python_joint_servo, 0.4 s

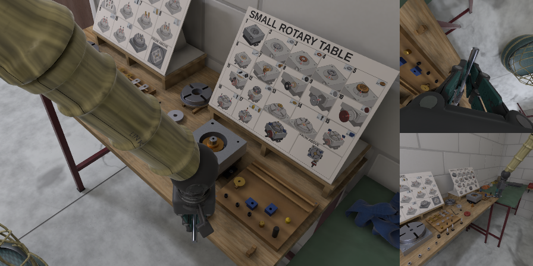R joints 161 38 -38 113 -11 -28 -81, 500 -659 943, 13 11 -98, -65 76 0, 11. Torso joints 655. Base. Camera 181 -946 1650, 53 45 -71, 65 -76 0
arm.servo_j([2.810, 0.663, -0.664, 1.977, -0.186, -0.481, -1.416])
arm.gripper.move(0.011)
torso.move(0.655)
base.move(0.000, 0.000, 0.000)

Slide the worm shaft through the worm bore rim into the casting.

arm.servo_j([2.774, 0.576, -0.653, 2.078, -0.056, -0.359, -1.215])
arm.gripper.move(0.000)
